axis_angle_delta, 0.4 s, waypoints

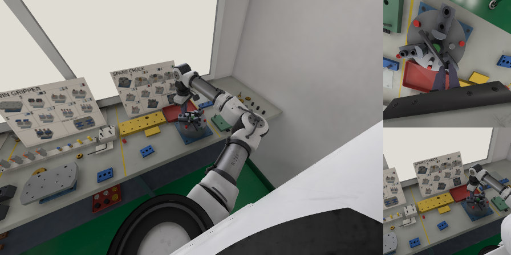R 751 -235 997, 0 0 -100, -58 81 0, 9. Base. Head -26 49. Camera 240 -34 1479, 60 -29 -75, -44 -90 0

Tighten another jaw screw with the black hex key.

position: 0.0 -0.1 0.1; rotation: -0.03 -0.01 1.00 8.8; gripper: 0.0
base: 0.0 0.0 0.0
